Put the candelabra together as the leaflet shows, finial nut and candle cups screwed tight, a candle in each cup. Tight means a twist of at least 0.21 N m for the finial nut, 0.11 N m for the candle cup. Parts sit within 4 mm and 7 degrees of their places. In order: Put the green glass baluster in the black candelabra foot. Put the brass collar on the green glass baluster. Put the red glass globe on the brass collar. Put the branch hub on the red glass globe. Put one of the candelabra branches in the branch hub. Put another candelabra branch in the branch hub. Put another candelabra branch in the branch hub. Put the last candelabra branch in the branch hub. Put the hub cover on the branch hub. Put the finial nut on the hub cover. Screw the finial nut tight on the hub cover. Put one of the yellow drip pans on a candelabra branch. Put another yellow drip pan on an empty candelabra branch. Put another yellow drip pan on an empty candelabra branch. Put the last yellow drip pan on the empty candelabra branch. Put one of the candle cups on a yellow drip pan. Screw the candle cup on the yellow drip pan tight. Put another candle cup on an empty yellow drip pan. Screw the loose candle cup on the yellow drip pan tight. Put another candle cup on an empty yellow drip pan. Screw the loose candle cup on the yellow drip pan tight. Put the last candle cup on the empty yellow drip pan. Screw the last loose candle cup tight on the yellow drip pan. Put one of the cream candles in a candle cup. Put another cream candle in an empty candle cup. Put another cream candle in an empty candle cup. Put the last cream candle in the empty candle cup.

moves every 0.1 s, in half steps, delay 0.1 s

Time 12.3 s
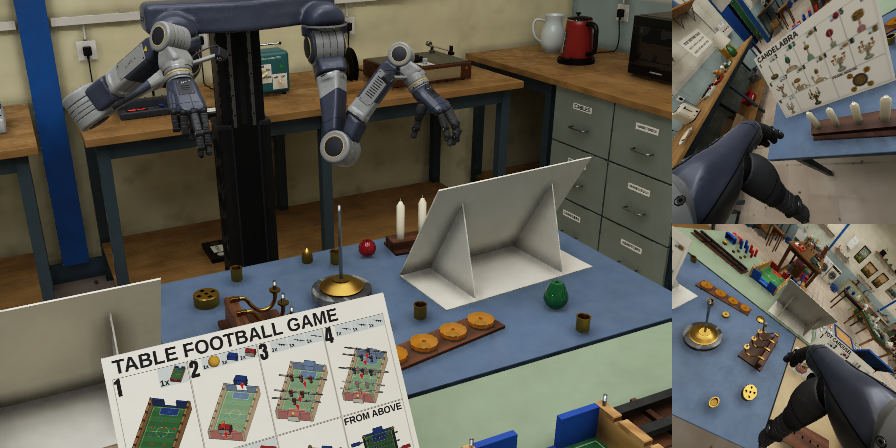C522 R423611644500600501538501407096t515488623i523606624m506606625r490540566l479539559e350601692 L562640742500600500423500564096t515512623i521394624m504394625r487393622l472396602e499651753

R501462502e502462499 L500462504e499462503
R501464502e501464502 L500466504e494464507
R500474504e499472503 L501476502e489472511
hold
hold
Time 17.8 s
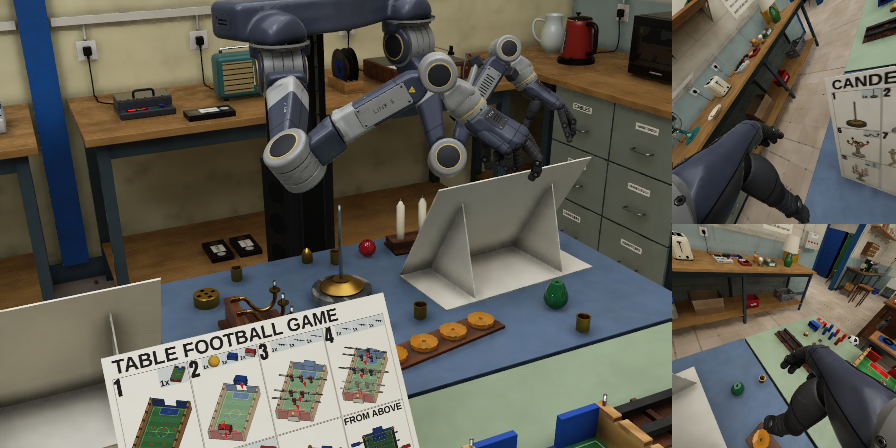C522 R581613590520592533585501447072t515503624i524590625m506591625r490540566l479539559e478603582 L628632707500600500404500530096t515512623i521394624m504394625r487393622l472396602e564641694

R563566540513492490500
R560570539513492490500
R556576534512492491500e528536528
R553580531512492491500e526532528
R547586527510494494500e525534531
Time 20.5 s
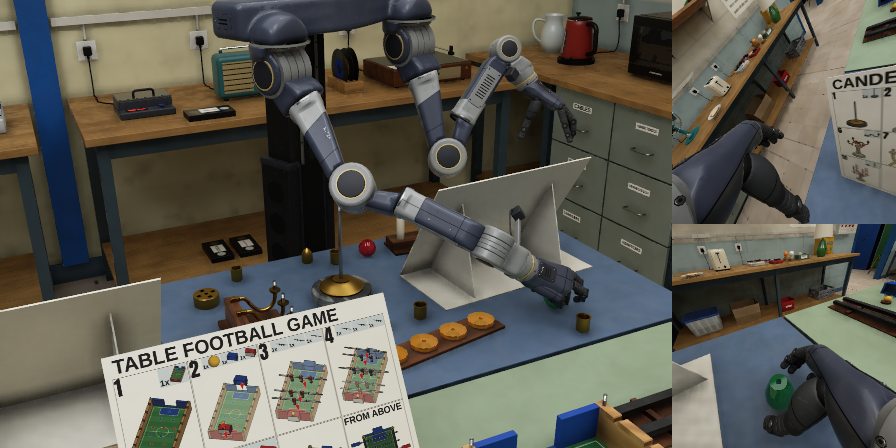C522 R612690608525577559592500461072t515503624i523590625m506591625r490540566l479540559e505628612 L628632707500600500404500530096t515512623i521394624m504394625r487393622l472396602e564641694

hold
hold
hold
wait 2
R496498500
hold
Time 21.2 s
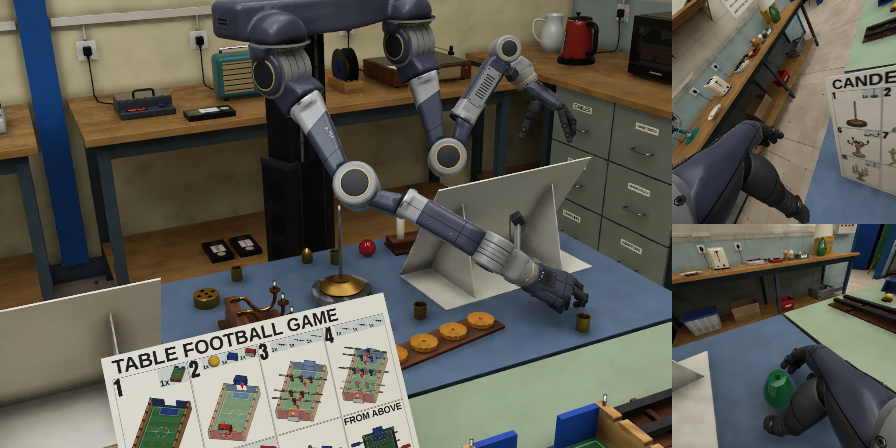C522 R612692608525577559592500461072t515503624i523590625m506591625r490540566l479540559e506628613 L628632707500600500404500530096t515512623i521394624m504394625r487393622l472396602e564641694

hold
hold
R495496504t500509500i500491500m501492500 L501500502
Rt500512500i500488500m501488500 L503500503
Rt500512500i500488500m500488500
Rt500511500i500489500m500488500
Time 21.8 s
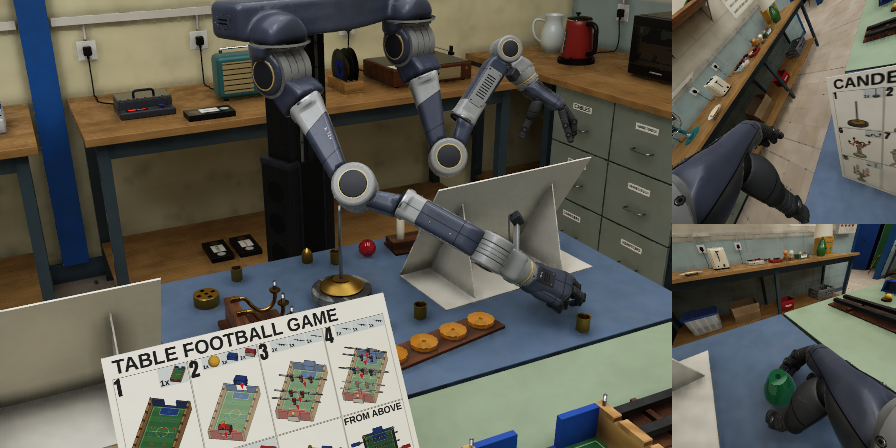C522 R612692608525577559592500461058t515510624i523583625m507584625r490540566l479540559e506628613 L628632707500600500404500530096t515512623i521394624m504394625r487393622l472396602e564640694

Rt500504500i501500500m500499500
R497498503t500504500i500499500m500499499r500500499
Rt501514498i499495499m500495498r500500497l500500498
Rt502522495i499488498m499489497
Ri499489498r500500497l501500497
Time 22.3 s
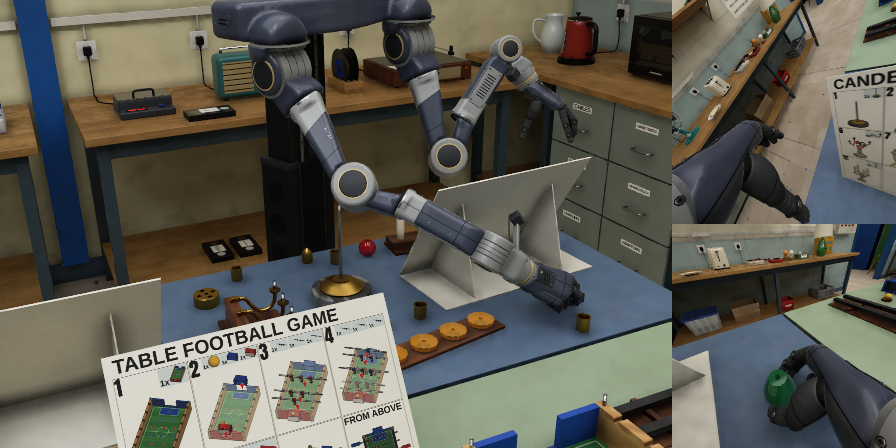C522 R612692608525577559592500461046t515517625i524577625m506578625r490540565l479540559e506628613 L629632707500600500404500530096t515512623i521394624m504394625r487393622l472396602e564640694

R498494501t502523495i499485498m500485497r500500497
R498474501r500500497l501501498
R496450500t502524495m500486497r500500497l500500498e475498473
R482430498500498500500i498487497m500487496r500500497l500500498e460498464
R466418494500494500500e454498464
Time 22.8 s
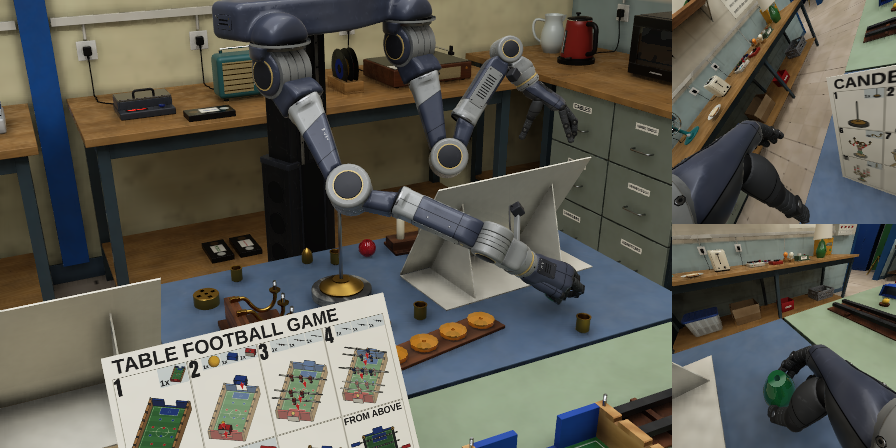C522 R612687608525577559592500461044t515517624i524575626m506576626r490540561l479540555e503628610 L629633707500600500404500530096t515512623i521394624m504394625r487393622l472396602e565640694

R449418490500492500500t502525494r500501497l500501498e445500468
R437422486502490499500e442502471
R428428487502490499500e442502478
R426430486500490500500i499488498m499488497r500501499l500501498e443500481
R426428486500490500500e449498484
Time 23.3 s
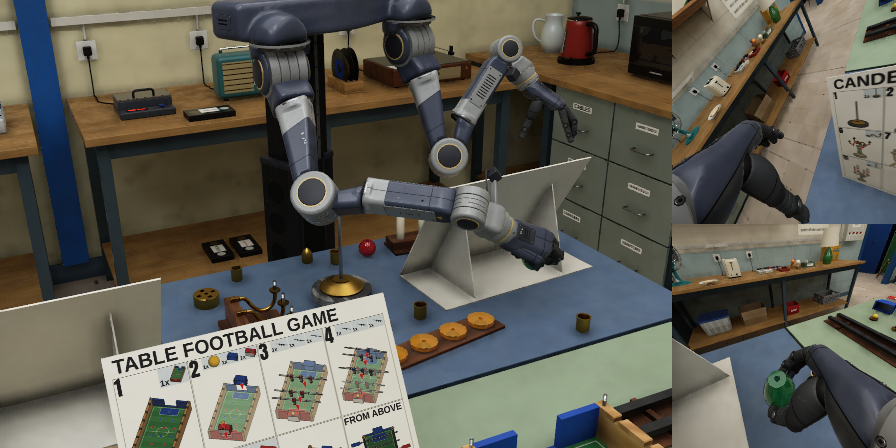C522 R596664605521577560595500468044t515516624i524575625m506576625r490541557l478541552e486629602 L629632707500600500404500530096t515512623i521394624m504394625r487393622l472396602e565640694

R426428486502490499500e453496484
R426430486503490501500t503525494r499501499
R427430483501490502500
R427430483500490500500
R426430486502490499500
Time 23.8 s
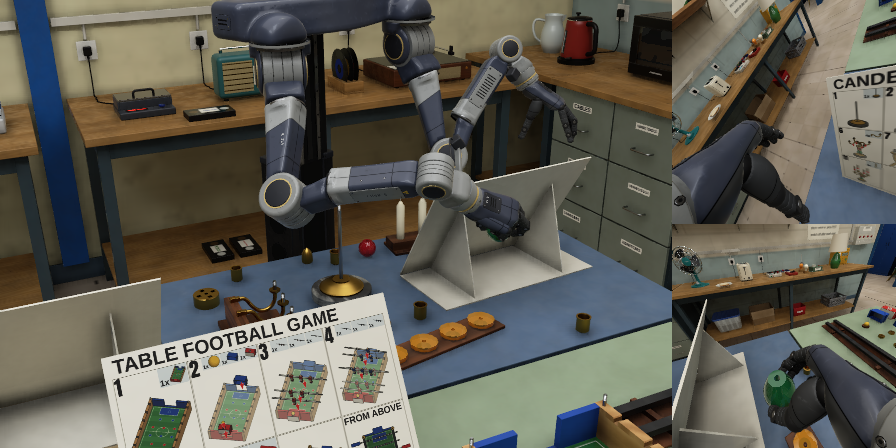C522 R576645601516577562597500475044t515517624i524575625m505576625r490542556l478542551e472629598 L629632707500600500404500530096t515512623i521394624m504394625r487393622l472396602e565640694

R428436487502490499500
R435442487502490499500e470480484
R444450489500490500500
R453458490500492500500
R463468493502494499500
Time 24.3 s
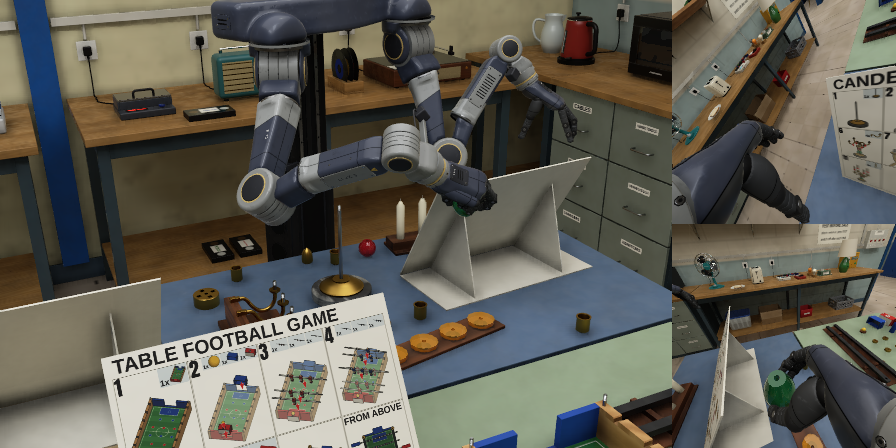C522 R559631597511577563598500483044t515517624i524575625m505576625r490542556l478542551e463625595 L628632707500600500404500530096t515512623i521394624m504394625r487393622l472396602e564640694

R470478495500494500500
R484488498
R494494500
hold
hold
hold
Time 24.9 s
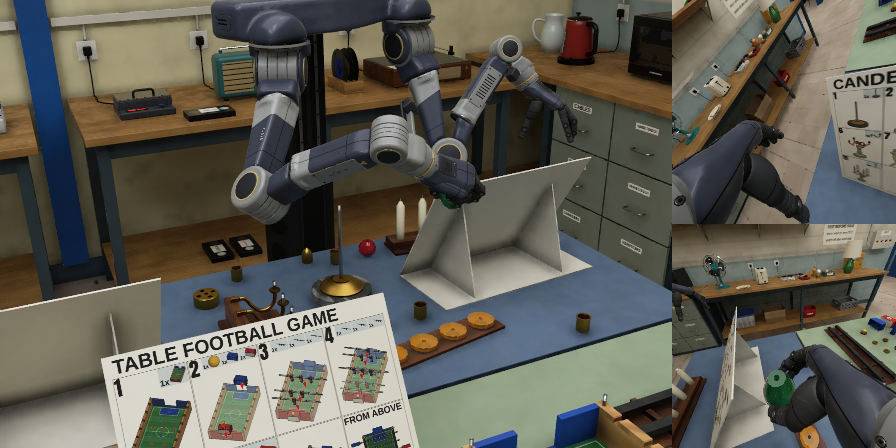C522 R554627596509577563599500486044t515517624i524575625m505576625r490542556l478542551e460624595 L628632707500600500404500530096t515512623i521394624m504394625r487393622l472396602e564640694

hold
R501498502
R501498504
hold
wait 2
Ri498487497m501488496r500501500 B497499500
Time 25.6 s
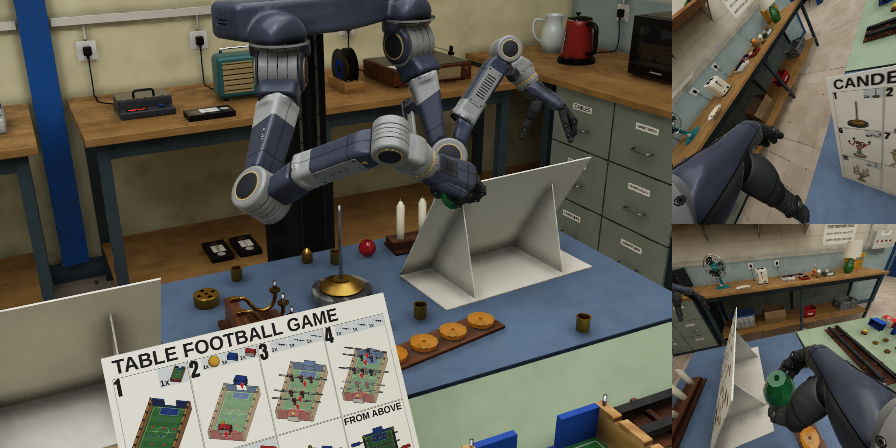C522 R554627596509577563599500486044t515517624i524575625m505576625r490542556l478542551e460624594 L628632707500600500404500530096t515512623i521394624m504394625r487393622l472396602e564640694

B489497500
B477494500
B465490500
R488494507 B455487500
B447485500
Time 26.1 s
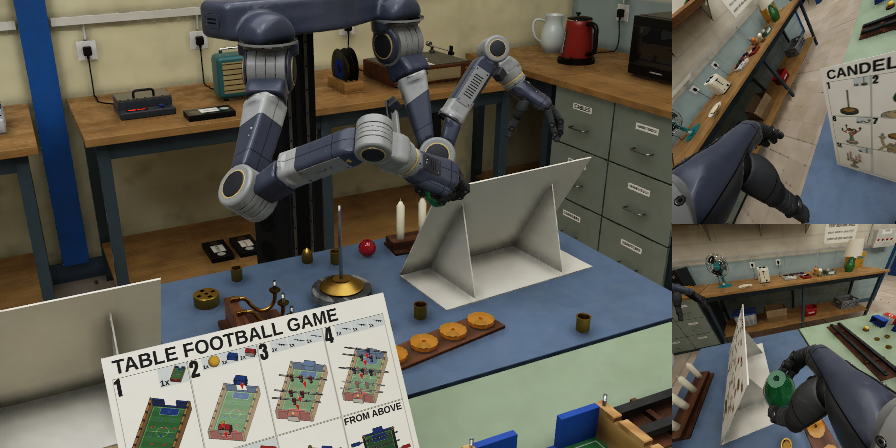C522 R544627602509577563599500486044t515517624i524575625m506576625r490543556l478542551e452624599 L619633713500600500405499530096t515512623i521394624m504394625r487393622l472396602e556640699

B442484500
B440483500
B441484499
B444485499
B449486500
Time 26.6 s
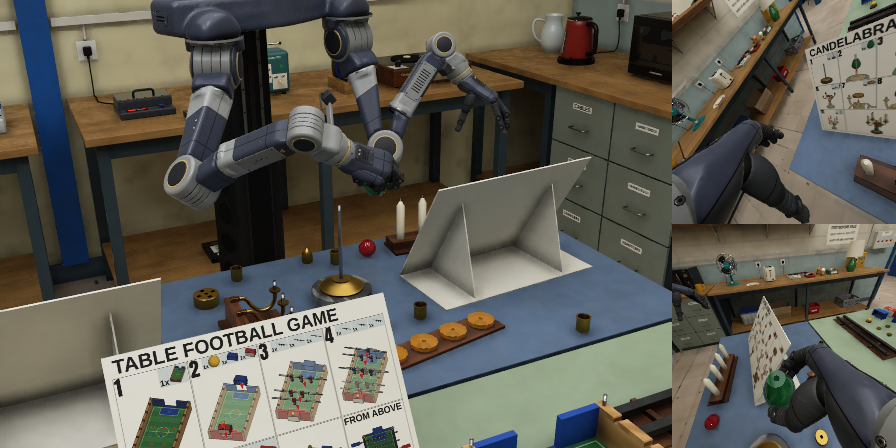C522 R514627618509577563599500486044t515517624i524575625m506575625r490543556l478542551e423624615 L589632729500600500405500530096t515512623i521394624m504394625r487393622l472396602e528640715

B456487500
B466490500
B478494500
B490498500
L508504499
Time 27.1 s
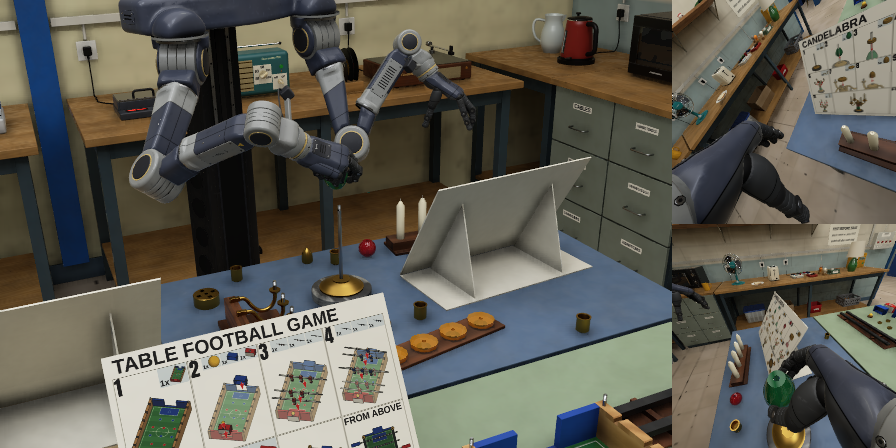C522 R496627628510577563599499486044t515517624i524575625m506575625r490543556l478542551e404624626 L571632739500600500405500530096t515512623i521394624m504394625r487393622l472396602e508640726

hold
hold
hold
hold
hold
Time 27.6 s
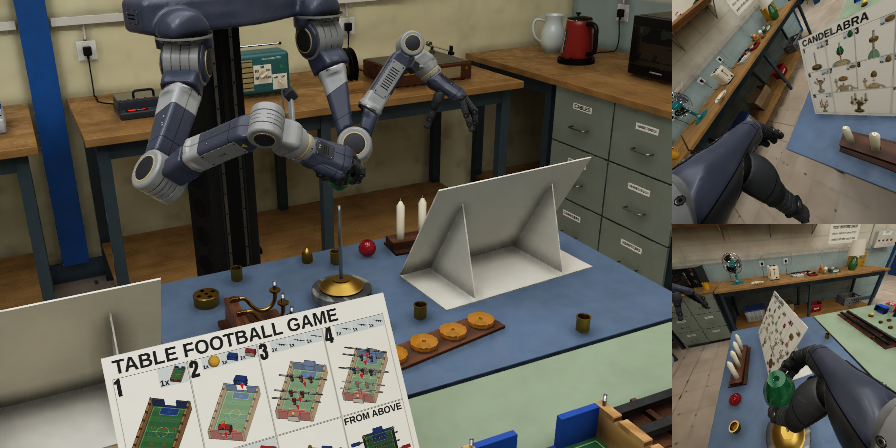C522 R498627628509577563599500486044t515517624i524575625m506575625r490543556l478542551e404624627 L572632739500600500405500530096t515512623i521394624m504394625r487393622l472396602e508640726

hold
hold
hold
R499516503
R498532501
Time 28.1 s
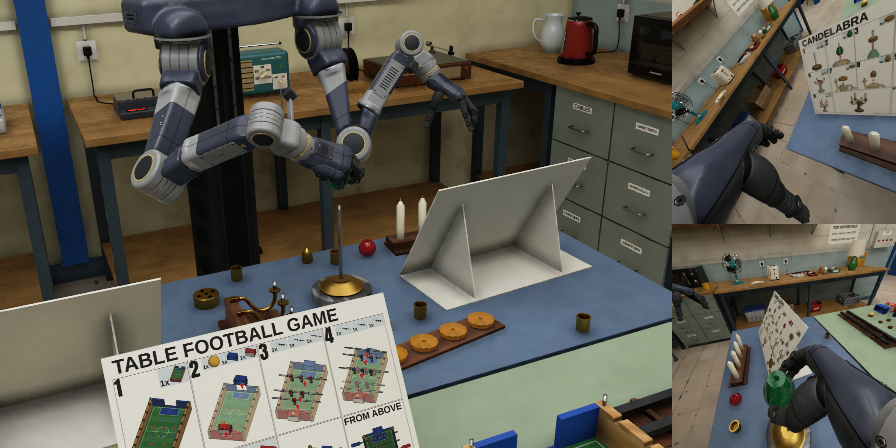C522 R497627628509577563599500486044t515517624i524575625m506575625r490543556l478542551e404624627 L572632739500600500405500530096t515512623i521394624m504394625r487393622l472396602e508640726

R500532500
R500524500
R499514503
R499504503
hold
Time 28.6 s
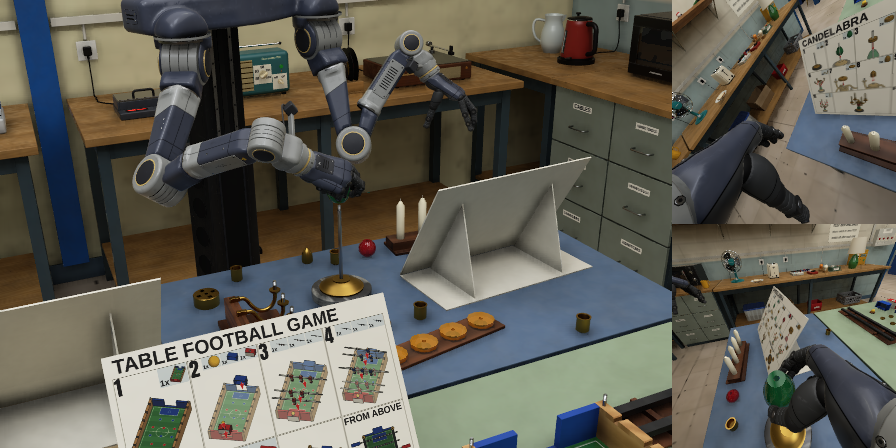C522 R498635628509577563599500486044t515517624i524575625m506575625r490543556l478542551e403627630 L572632739500600500405500530096t515512623i521394624m504394625r487393622l472396602e508640726

hold
R498500501501498502500t504525494m500489497
R500504500504498505500
R500508500504500505500
R498510501
R499510503
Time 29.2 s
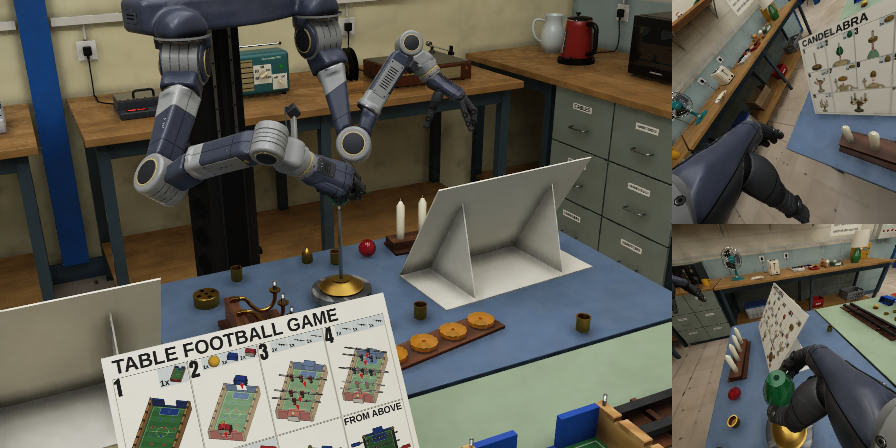C522 R498636627507576565599503486044t516517624i524575625m506575625r490543556l478542551e404627629 L572632739500600500405500530096t515512623i521394624m504394625r487393622l472396602e508640726

R499508503
R497508503
hold
hold
R499502503
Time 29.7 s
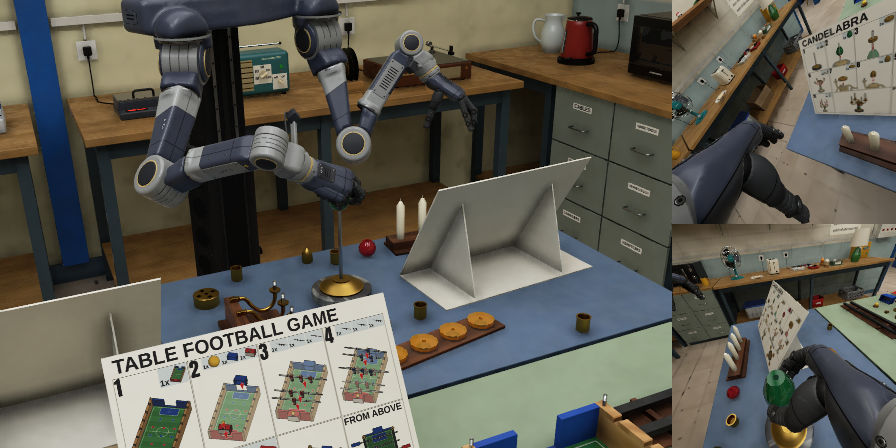C522 R498638627507576565599503486044t516517624i524576625m506576625r490543556l478542551e404628630 L572632739500600500405500530096t515512623i521394624m504394625r487393622l472396602e508640726

R499524503
R499548503
R498566501t501525494i498486497e497518520
R498578501e498520522
R499584503e501522523
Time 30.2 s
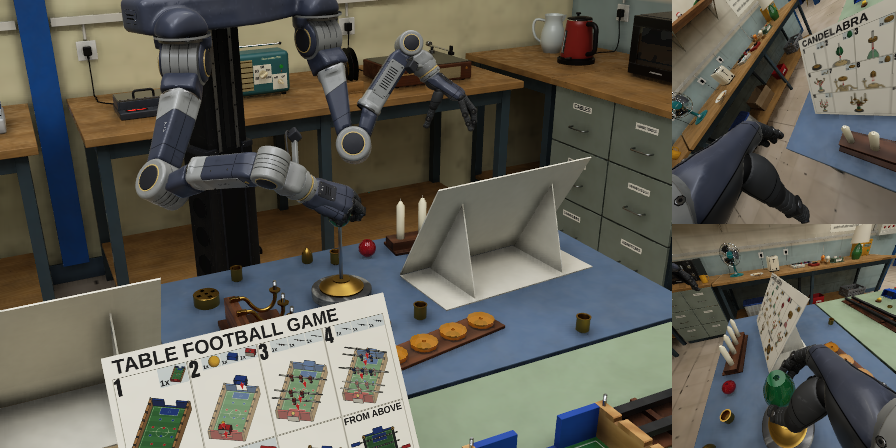C522 R498650627507576565599503486044t515517624i524575625m506576625r490543556l478542551e404631633 L572632739500600500405500530096t515512623i521394624m504394625r487393622l472396602e508640726

R499584503e504518522
R498578501e505514519
R499570503e508512516
R499560503e509510512
R499548503e507508508
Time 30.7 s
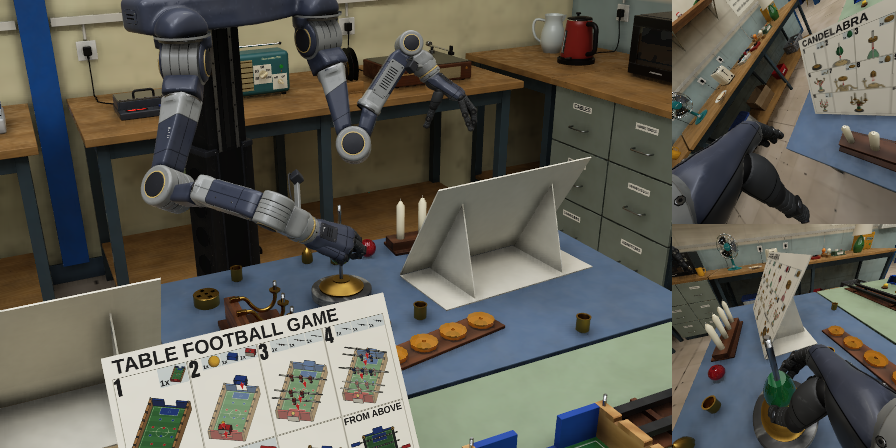C522 R498670627507576565599503486044t515517624i523575625m506576625r490543556l478542551e404636640 L572632739500600500405500530096t515512623i521394624m504394625r487393622l472396602e508640726

R496538501e507506506
R496528501e505502502
R499512503
R499502503500500500500
hold
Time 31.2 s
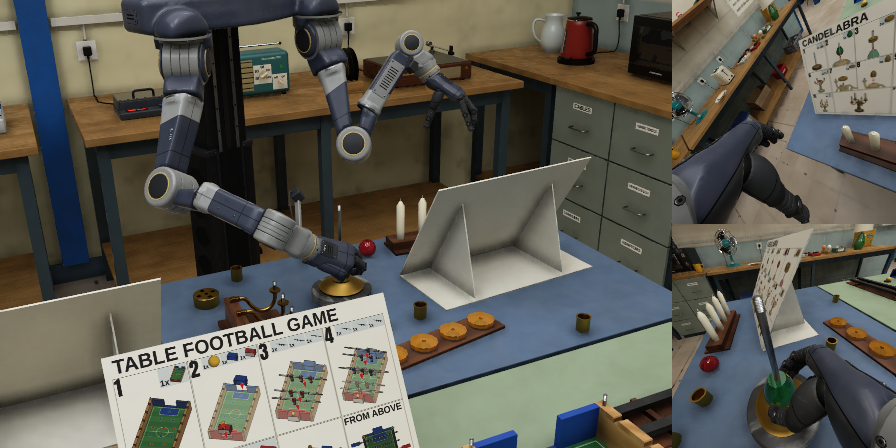C522 R498680627507576565599503486044t515517624i523575625m506576625r490543556l478542551e406637641 L572632739500600500405500530096t515512623i521394624m504394625r487393622l472396602e508640726

hold
Rt503519497i498490499m501491498
Rt501506499i499497499m500497499
Rt500499500i500501500m500501500
Rt500498500i500502500m500502500
Rt500497500i500503500m500503500
Rt500496500i500504500m500504500
Rt500489500i500511500m500511500r500498503l500498504
Ri500511500m500511500r500498506l500499503
Rr500498506l501498506
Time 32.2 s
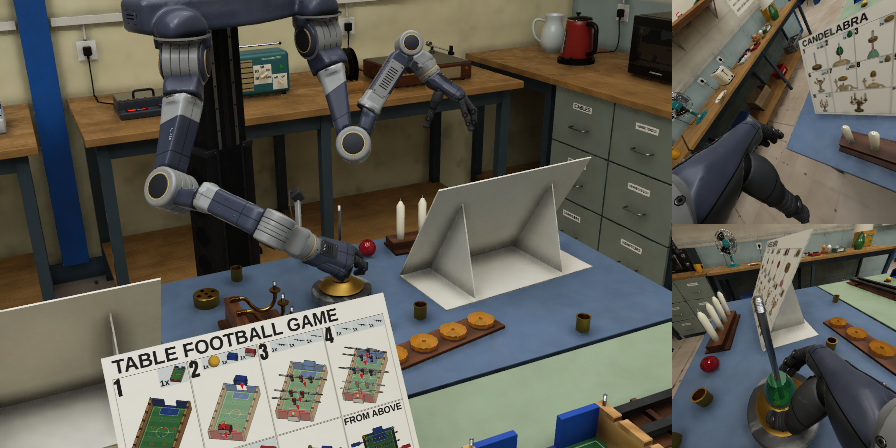C522 R497680627507576565599503486063t514508624i523585625m506586626r490542558l478540553e406637641 L572632739500600500405500530096t515512623i521394624m504394625r487393622l472396602e508640726

Rr500500502l501499504
R499496503t501499500r500500502l500500503
R499476503r500500502l500500502 L498500501
R497456499 L499500498
R487456484498502501500r500500502 L499498498
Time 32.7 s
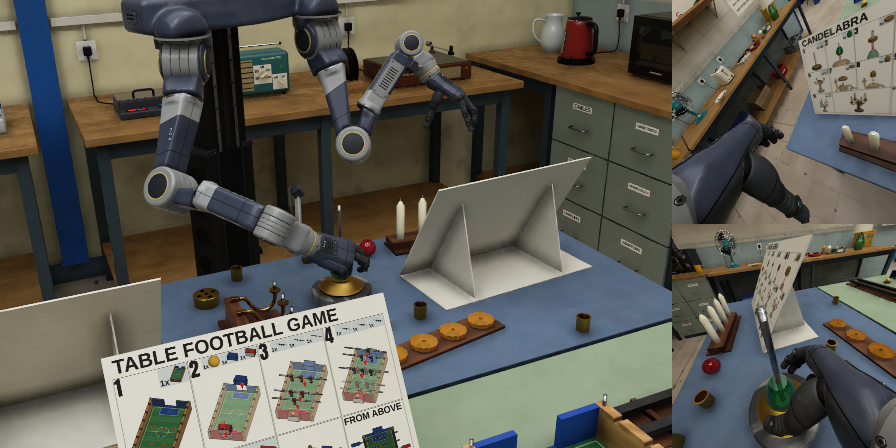C522 R498678628507576565599503486072t515503624i523590625m506591625r490541563l478540558e405637641 L572632739500600500405500530096t515512623i521394624m504394625r487393622l472396602e508640726

R478470470498504501500r500500502l501500501
R477482468497506499500
R483490472497506499500
R492494484
L499500503
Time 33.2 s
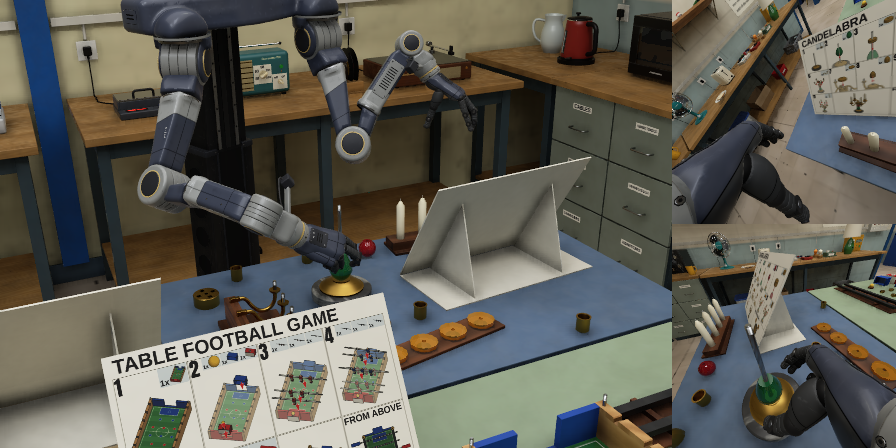C522 R493671620510577563598502482073t515503624i523590625m506591625r490541566l479539559e403636640 L572632738500600500405500530096t515512623i521394624m504394625r487393622l472396602e508640726

hold
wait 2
Rt500499500i500502500m500494499
Rt500494500i497508500m499477491
Rt500489500i494512500m499458470
Rt500487499i494512499m500462456
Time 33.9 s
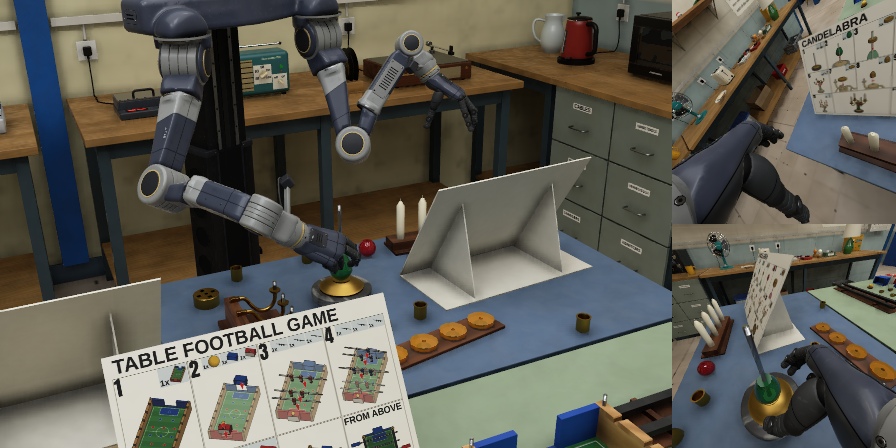C522 R493671620510577563598503482072t515502624i523592625m506587625r490541566l479539559e403635639 L572632738500600500405500530096t515512623i521394624m504394625r487393622l472396602e508640726

Ri495506498m501479465
Rt500496499
Rm501498493
Rm500500495
hold
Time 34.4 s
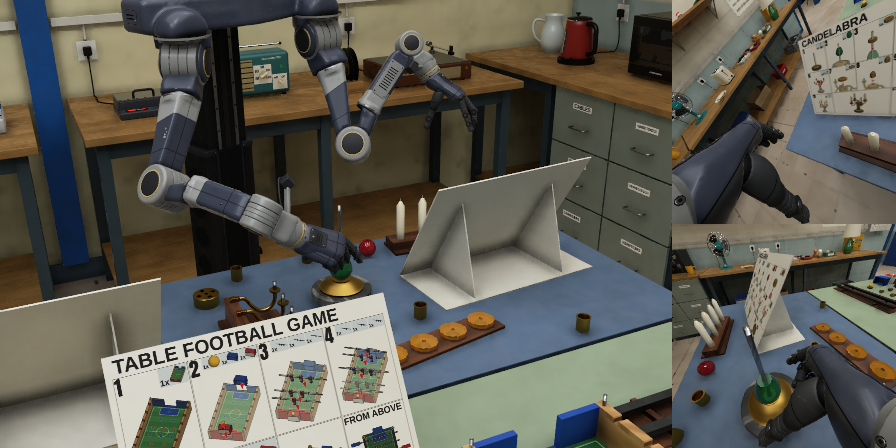C522 R493671620510577563598503482071t515488623i515605624m506543578r490541566l479539559e403635639 L572632739500600500405500530096t515512623i521394624m504394625r487393622l472396602e508640726

hold
R496498474498508501500t500506501i500489502
R499498447494516500500t500511501
R513506435490522502500t500513501i500491501
R533514436488526502500t500505500i500494500e515486479
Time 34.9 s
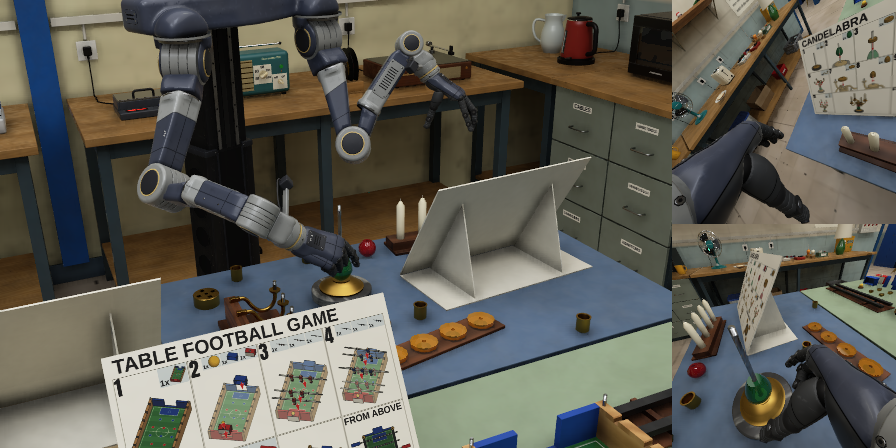C522 R493671616512578562597503478064t515492624i515599625m506544575r490541566l479539559e403634638 L572632739500600500405500530096t515512623i521394624m504394625r487393622l472396602e508640726

R548522442486528503500t500505500e522486481
R558526451486530503500t500506501i500493501m500500499
R561528463488528502500t500502500i500499500m500500499
R557530471488524502500m501500500
R547530477489522504500m500500501
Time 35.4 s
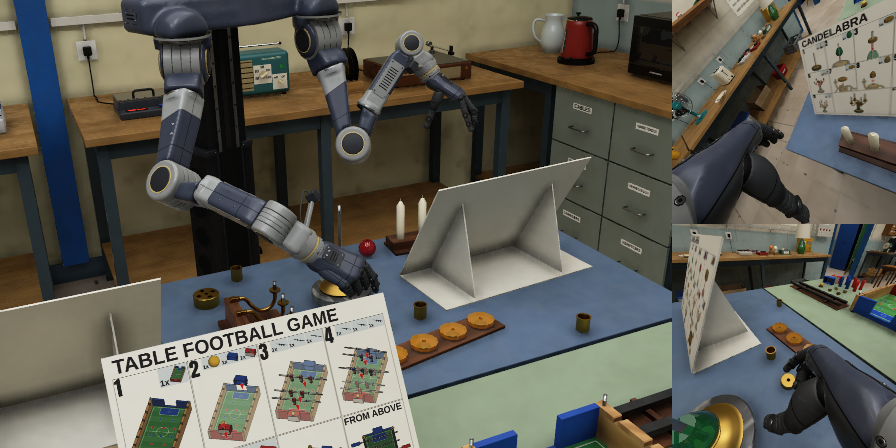C522 R505676599524584549589502454047t515504625i515588626m506544574r490541566l479539559e410631633 L572632738500600500405500530096t515512623i521394624m504394625r487393622l472396602e508640726

R538526483491518504500
R526522490494514502500
R515518494496512501500
R506510498
R500504500497502499500
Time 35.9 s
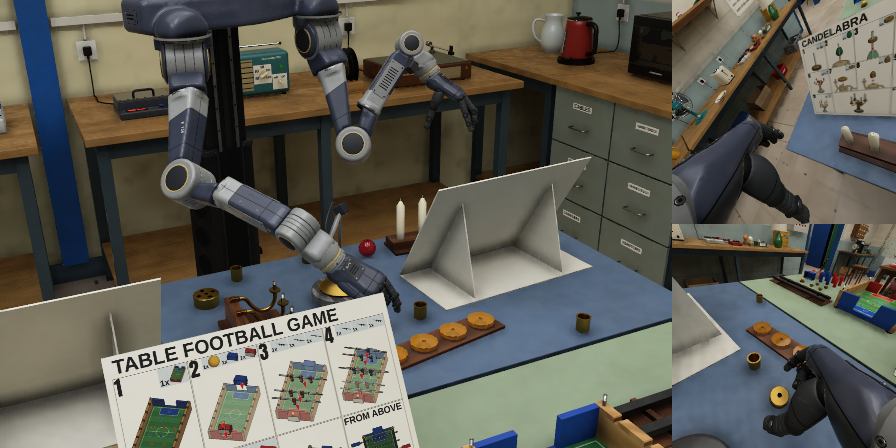C522 R517684593528588538580501439049t515503624i515590625m506544575r490541566l479539559e417631633 L572632738500600500405500530096t515512623i521394624m504394625r487393622l472396602e508640726

R500498500
R499498503
R499500503t500504500i500495500
R500516500t500505500
R501532497497500499500i500494500
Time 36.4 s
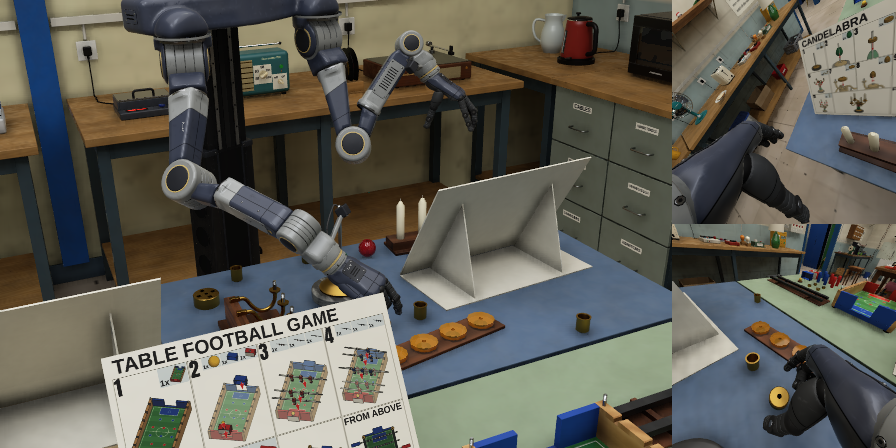C522 R517685593529588537579500439049t515503624i515590625m506544575r490541566l479539559e417631633 L572632739500600500405500530096t515512623i521394624m504394625r487393622l472396602e508640726

R501536497t500504500
R500534500t500505500i500494500m500500499
R500526500t500502500i499500500
R499520503t500505500i500495500
R497510503t499500500i500502500
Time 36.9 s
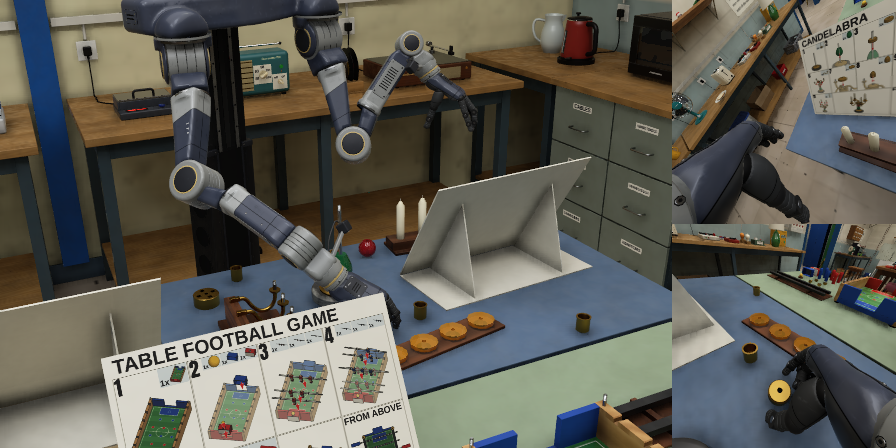C522 R518694592529588536579499439037t515510624i515581625m506544574r490541566l479539559e421632635 L572632738500600500405500530096t515512623i521394624m504394625r487393622l472396602e508640726

R496502501t500499500
hold
Rt498498500
Rt498503500i500496500
Rt499512500i500488500
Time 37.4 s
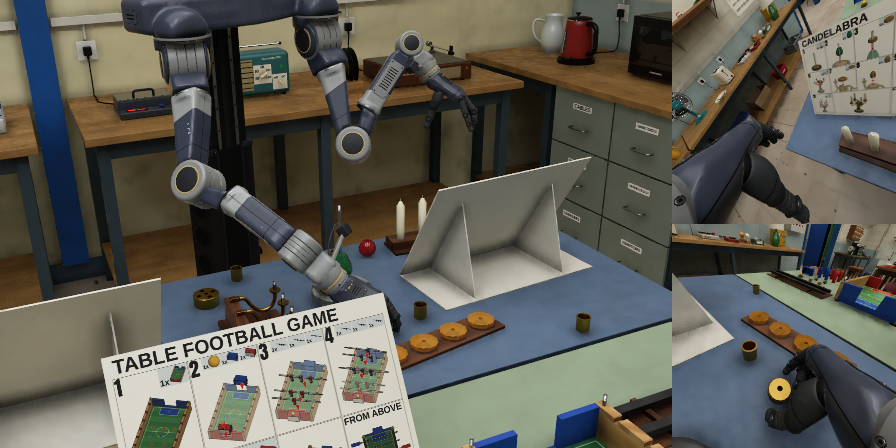C522 R518695592529588536579499439037t517511624i515583625m506544574r490541566l479539559e422632635 L572632739500600500405500530096t515512623i521394624m504394625r487393622l472396602e508640726

Ri500488500
Rt499511500i500488500
Rt498510500i500498500
Rt498501499i500497499
R499502503t499509497i501490497m500500498r500500498l500500498
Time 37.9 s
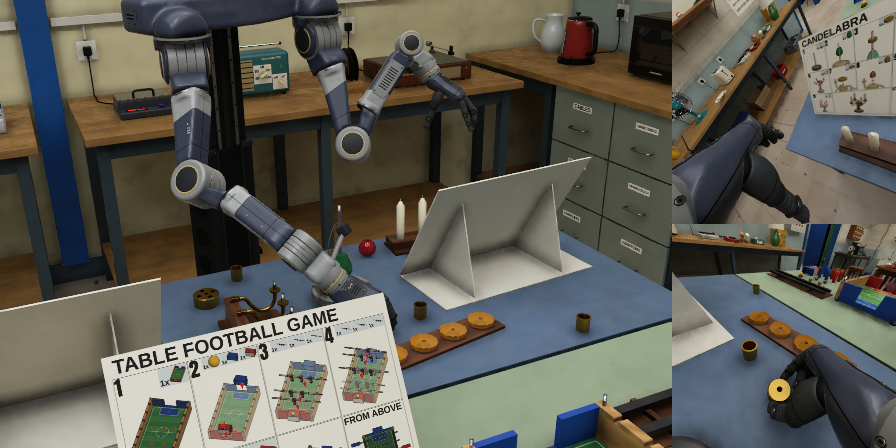C522 R518695592529588536579499439021t517521625i515571626m506543574r490541566l479539559e422632635 L572632739500600500405500530096t515512623i521394624m504394625r487393622l472396602e508640726

Rt499517495i502481494m500500497r500500497
Rt500521494i503480494m500500497l501500497
Rt500523494i503480494m500500497r500500497
Rm500500497r500500497l501501498
Rt500522495m500500497l500500498
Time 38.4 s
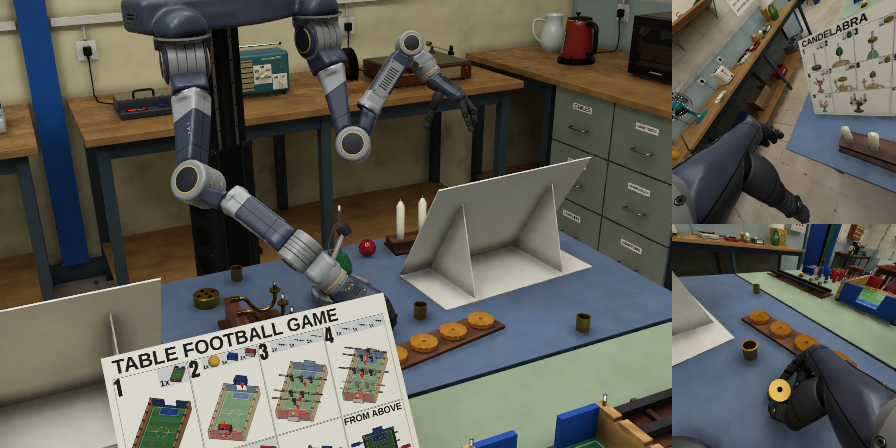C522 R518696592529588536579499439019t517521624i516568625m506544570r490540562l479539556e422632635 L572632739500600500405500530096t515512623i521394624m504394625r487393622l472396602e508640726

Rm500500497r500500497l500500498
L497500503
R498494501m500500497r500501497l500501498 L496500506
R498476501e488494492
R499454503t500518496i502483496m500501497r500501498l500501498e480492488 L499500503
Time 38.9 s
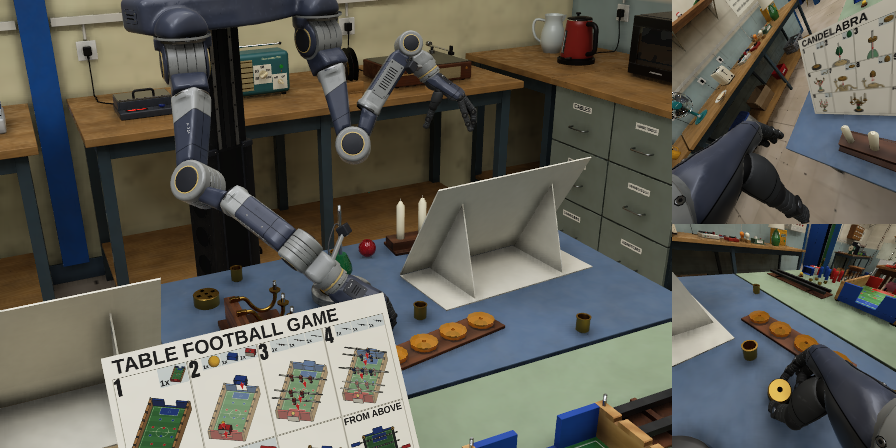C522 R517695592529589536579499439019t516522624i515568625m506544565r490541558l479540553e422632635 L572633739500600500405500530096t515512623i521394624m504394625r487393622l472396602e508641726

R499450503499500498500t500511498i501489498r500501498e483494489
R499458503t500510498i501490498l500501499
R498476501t501512497i502487497r499501499l500501499
R498490501t501515497i502485496r499501499
Rt502517496i503483495
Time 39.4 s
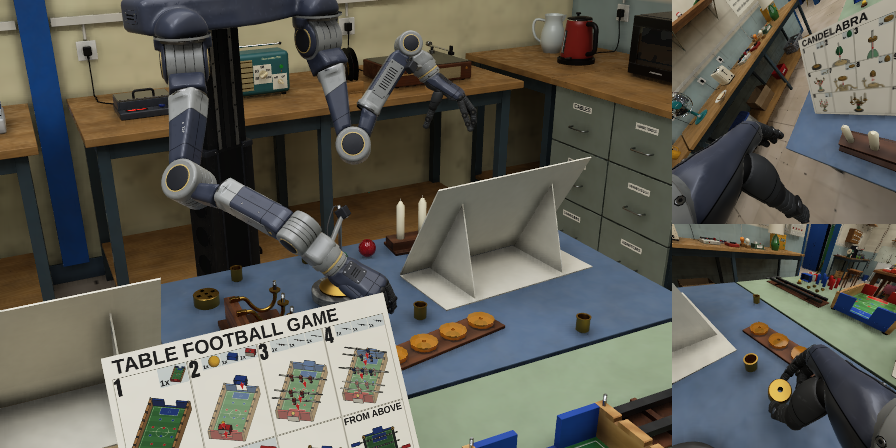C522 R518686592530588536579498439020t516522624i515569625m506545563r490542556l478542551e418631633 L572633739500600500405500530096t515512623i521394624m504394625r487393622l472396602e508641726

R499498503t502520495i503481494r500501500
Rt502522494i503479493
R499490503i503479494e504490499 L497492503e500492500
R499478503e504478499 L499480503e500480500
R498466501e504464499 L499466503e500466500
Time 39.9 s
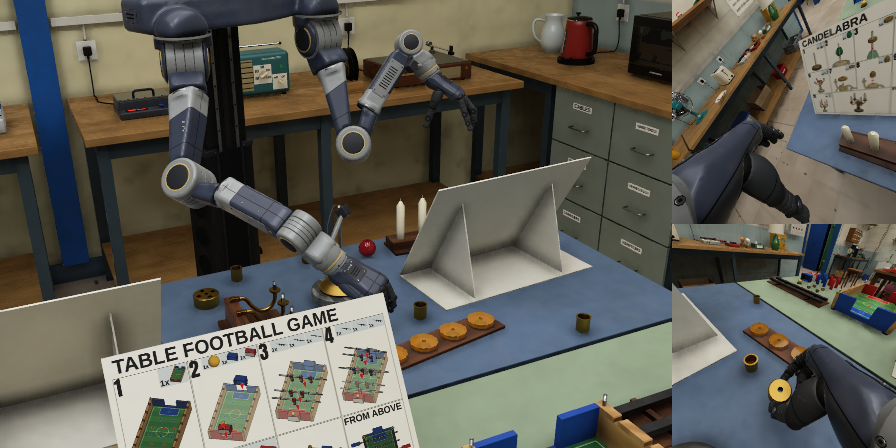C522 R518684592530588536579498439019t516522624i515568625m506545563r490543556l478542551e417630633 L572631739500600500405500530096t515512623i521394624m504394625r487393622l472396602e508640726

R499456503e502458499 L498456501e503458497
R499444503e501456497 L498448501e510452494
R497450503e501458497 L499452503e507454495
R498454501e501456497 L499456503e504456499
R498460501e504458499 L499462503e498460501
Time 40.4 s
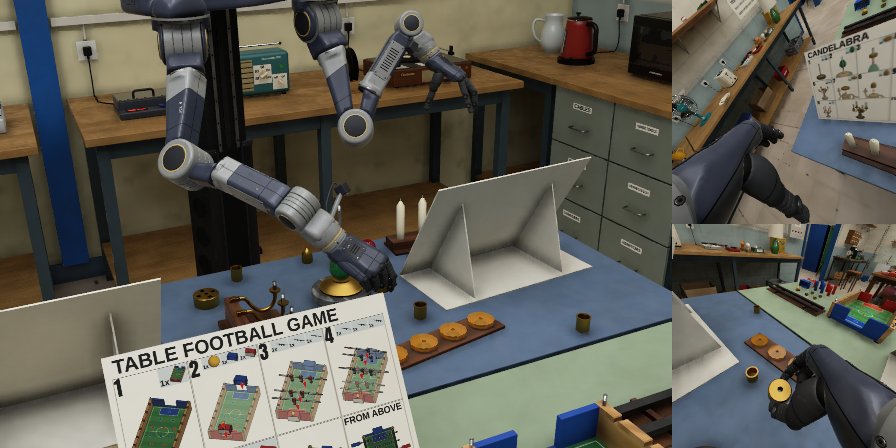C522 R518672592530588536579498439019t516522624i515569625m506545563r490543556l478542551e417620633 L572619739500600500405500530096t515512623i521394624m504394625r487393622l472396602e509629725

R498460501e504458500 L499462503e498460501
R499456503e504458499 L498458501e502458499
R499456503e504458499 L498456501e502458499
R499460503e504458499 L497460503e498460501
R499462503e504458499 L497462503e496462501
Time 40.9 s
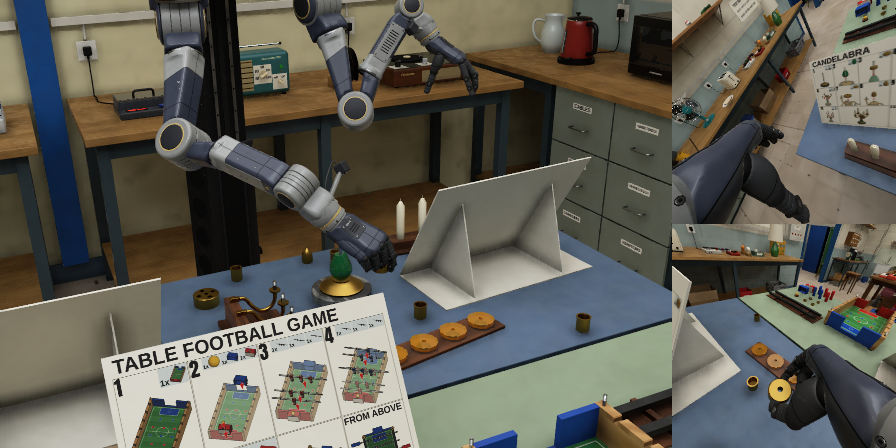C522 R518661592530588536579498439019t516522624i515569625m506545563r490543556l478542551e417609633 L572608739500600500405500530096t515512623i521394624m504394625r487393622l472396602e510618725

R499458503e504458499 L499462503e498460501
R499456503e504458499 L499460503e500460500
R499462503e504460500 L499464503e494462502
R496476501e507464502 L499476503e488472507
hold
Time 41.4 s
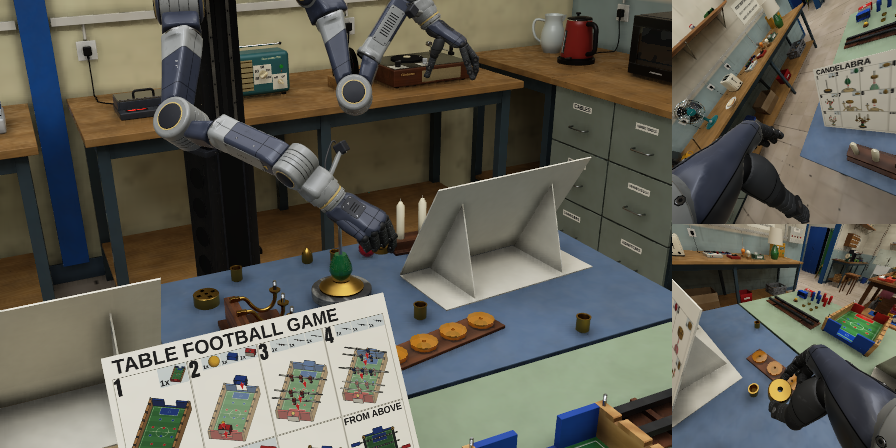C522 R518651592530588536579498439019t516522624i515569625m506545563r490543556l478542551e417598633 L572598739500600500405500530096t515512623i521394624m504394625r487393622l472396602e509607726

R499496503
L498498501
hold
hold
R486478520500506500500
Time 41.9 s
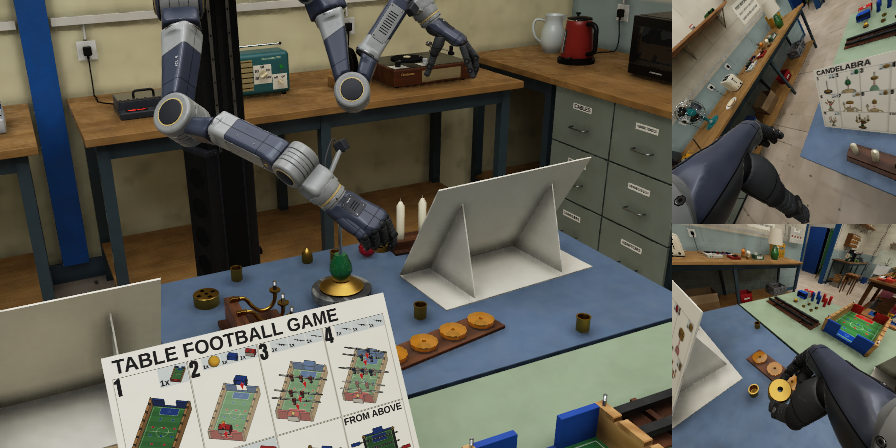C522 R518650592530588536579498439019t516522624i515569625m506545563r490543556l478542551e418595633 L572597739500600500405500530096t515512623i521394624m504394625r487393622l472396602e508605726

R475460542500510500500
R466454561500512500500 L497498503498500501500
R458456574501512502500
R455462582503514501500
R455468582503514501500 L499500503
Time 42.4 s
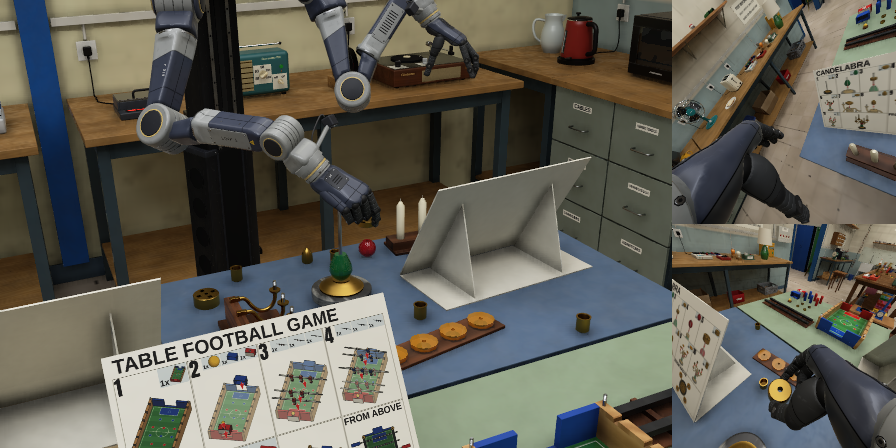C522 R510641606533589533572499431019t516522624i515569625m506545563r490543556l478542551e406602642 L572597739500600499405500530096t515512623i521394624m504394625r487393622l472396602e508605726

R458476574501512502500e476536587
R462484568501512502500e488532591
R466492561503510501500e501528596
R471498552503508501500e516524601
R477506539501508502500e532516599
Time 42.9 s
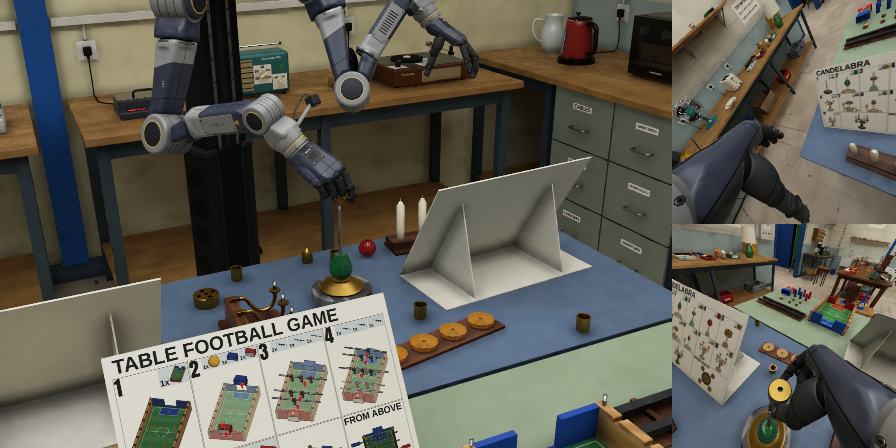C522 R500636624537588529563499423019t516522624i515569625m506545563r490543556l478542551e401613668 L572597739499600499405500530096t515512623i521394624m504394625r487393622l472396602e508605726

R484512530500506500500
hold
hold
hold
hold
